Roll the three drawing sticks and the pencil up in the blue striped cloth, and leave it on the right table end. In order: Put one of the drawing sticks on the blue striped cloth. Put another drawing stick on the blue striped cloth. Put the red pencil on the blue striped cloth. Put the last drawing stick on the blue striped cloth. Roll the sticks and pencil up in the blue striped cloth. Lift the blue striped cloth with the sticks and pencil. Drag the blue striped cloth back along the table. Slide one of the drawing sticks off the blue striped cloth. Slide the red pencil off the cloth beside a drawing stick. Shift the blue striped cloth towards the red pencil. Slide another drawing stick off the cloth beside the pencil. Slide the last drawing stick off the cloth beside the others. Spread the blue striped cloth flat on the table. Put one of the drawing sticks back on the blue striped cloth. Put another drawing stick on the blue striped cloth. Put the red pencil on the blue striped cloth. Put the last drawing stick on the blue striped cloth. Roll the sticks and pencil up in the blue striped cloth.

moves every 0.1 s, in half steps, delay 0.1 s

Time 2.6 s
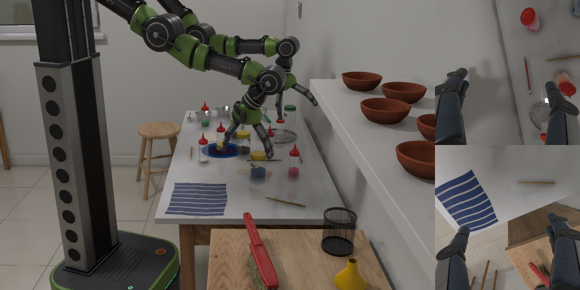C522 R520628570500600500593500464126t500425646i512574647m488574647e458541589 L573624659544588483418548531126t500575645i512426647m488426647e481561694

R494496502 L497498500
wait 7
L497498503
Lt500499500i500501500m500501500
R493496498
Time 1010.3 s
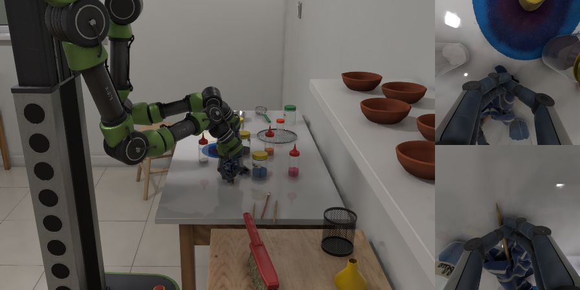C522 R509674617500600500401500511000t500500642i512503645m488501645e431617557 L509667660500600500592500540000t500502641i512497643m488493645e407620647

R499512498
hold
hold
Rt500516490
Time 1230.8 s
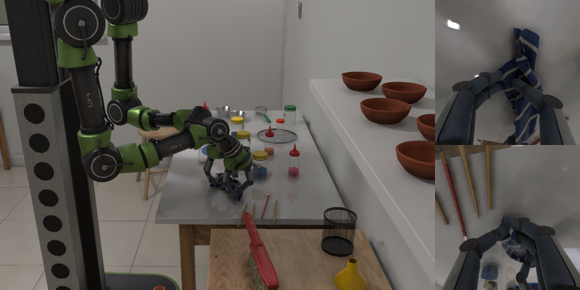C522 R513667579500599514400499506000t500496642i512507644m488507645e416621539 L499671607500600500598500518017t500518645i512483646m488483646e412621654

hold
L500500500
L498502501
L498506501
L497506500
L499506498
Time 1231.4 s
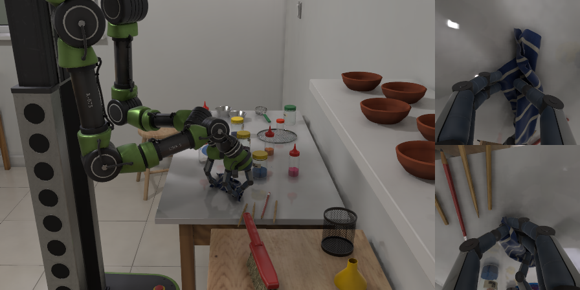C522 R513667579500599514400499506000t500496642i512507644m488507645e416621539 L499672607500600500598500518020t500519645i512482646m488482646e412621654

L499506498
L498508501
L498508501
hold
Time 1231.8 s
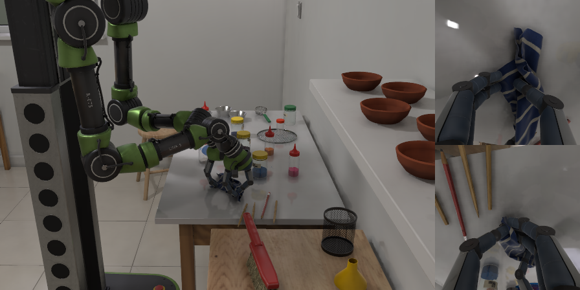C522 R513667579500599514400499506000t500496642i512507644m488507645e416621539 L500673607500600500598500518019t500519645i512482646m488482646e412621654

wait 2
L496508501t500502501
Li500499501m500499501
Lt500501500
L496506501t500496499i500503499m500503499
Lt500491497i500507498m500507498
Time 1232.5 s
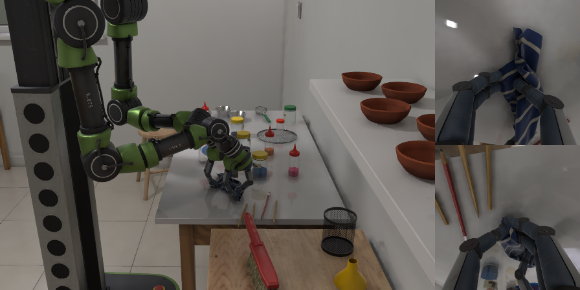C522 R513667579500599514400499506000t500496642i512507644m488507645e416621539 L500673607501600500598499518019t500518645i512483646m488483646e412621654

L497504500t500489496i500508497m500508497
Lt500489496i500509497m500509497
L498502501t500492497i500507498m500507498
L498502501t500496499
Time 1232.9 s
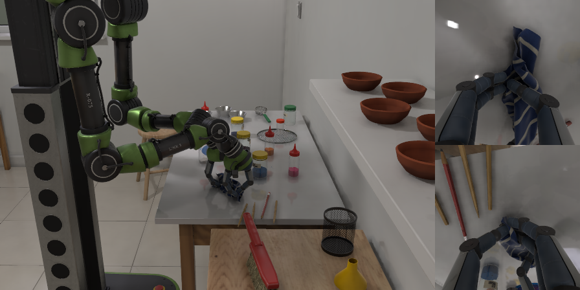C522 R513667579500599514400499506000t500496642i512507644m488507645e416621539 L499674607500600500598500518000t500507641i512491643m488491643e412621654

R497500500 L498502501t500499501i500502501m500502501
L497504500t500502502i500499501m500500501
Lt500504503i500497502m500498502
L498506501
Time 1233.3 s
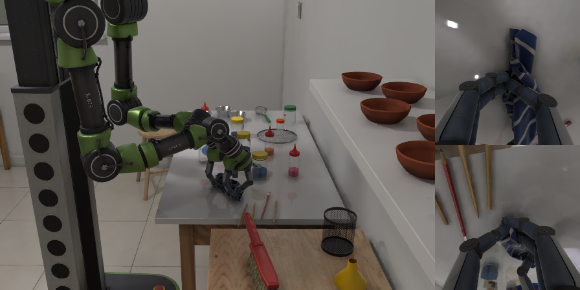C522 R513667579500599514400499506000t500496642i512507644m488507645e416621539 L499674607500600500598500518000t500506642i512493644m488493644e412621654

Lt500504502i500496502m500497502
Lt500504502
L497504500t500505502i500496502m500496502
Li500495502
Lt500502501i500498501m500498501
Lt500497500i500502500m500501500
Lt500494498i500504499m500504499
Lt500491496i500507498m500507498
L498504501t500485492i500512495m500512495
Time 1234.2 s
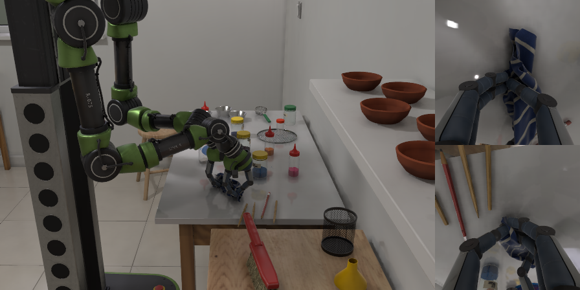C522 R513667579500599514400499506000t500496642i512507644m488507645e416621539 L499674607500600500598500518000t500506643i512493644m488493644e412621654

Lm500512495
Lt500486492i500511495
Lm500512495
L498504501t500487493
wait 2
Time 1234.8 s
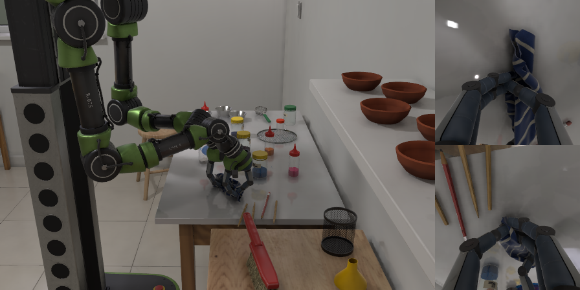C522 R513667579500599514400499506000t500496642i512507644m488507645e416621539 L499674607500600500598500518000t500503641i512497643m488494644e412621654

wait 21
R497496500 L496502501
R494492499 L496496501
R490486498 L496488501
R489480496 L497478503m500512495
R486474496 L497466503
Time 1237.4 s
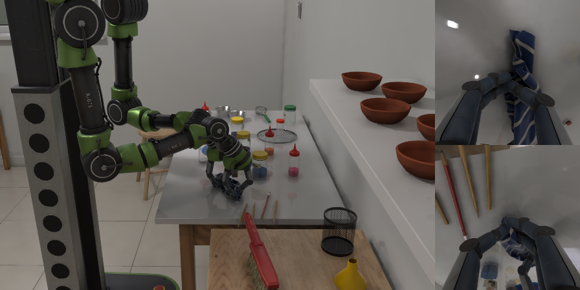C522 R513666579500599514400499506000t500496642i512507644m488507645e416621539 L499673607500600500598500518000t500502641i512497643m488495644e412621654

R485472494 L495460504499500498500
R484468493 L497456505m500512494
R482468491501498502500 L495458507497502500500
R482466491 L498458507496502501500
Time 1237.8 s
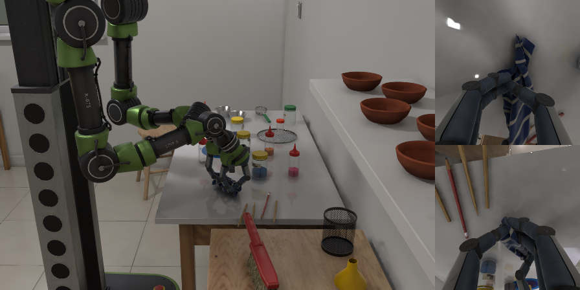C522 R510662578500599514400499506000t500496642i512507644m488507645e414621539 L499667608501600500598500518000t500502641i512497643m488495644e411621654

R481468492 L498458507494504499500
R480468491503500500500 L498458504494504499500
R480470491 L497458505494504499500
R481472490503500500500 L497462505496502501500
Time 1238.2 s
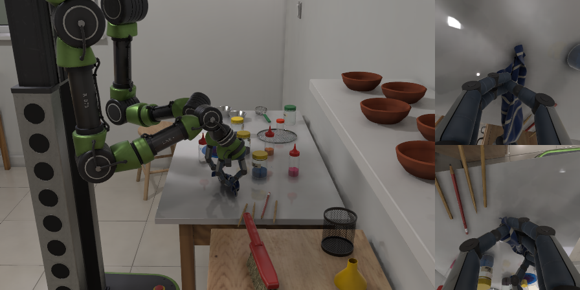C522 R507656576500599515400499505000t500496642i512507644m488507645e412621538 L499660609501600497599500516000t500502641i512497643m488495644e410621655

R485474491503500500500 L497466505496502501500
R489482493 L498474504
R493488498 L500482503497502500500
R494494499
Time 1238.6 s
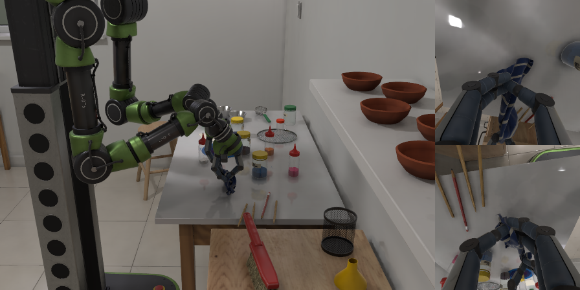C522 R505652575500599517400499506000t500496642i512507644m488507645e410621537 L498654610500600494599501515000t500502641i512497643m488495644e410621654

hold
L497498500
hold
hold
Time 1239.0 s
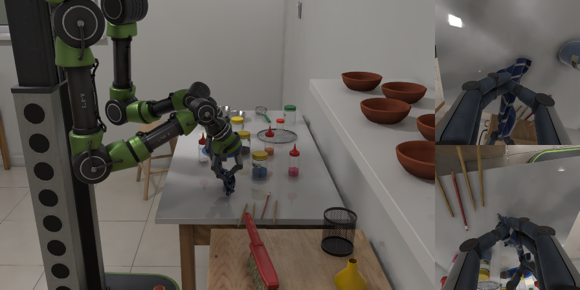C522 R504651574500599517400499506000t500496642i512507644m488507645e410621537 L499652610500600493599501514000t500502641i512497643m488495644e410621654

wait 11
R499494498 L500494500
R499488498 L500488500
R499478498 L503476500
R497470497500502500500 L503468500499502498500
